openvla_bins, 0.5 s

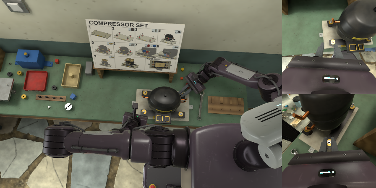R 224 -2 1353, -64 58 51, -52 -81 27, 12. L -15 96 1244, 13 -26 96, 97 21 -8, 32. Base. Camera 1339, 0 -32 -95

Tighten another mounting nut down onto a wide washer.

128 129 128 128 151 197 0 128 128 128 128 128 128 75 128 128 128
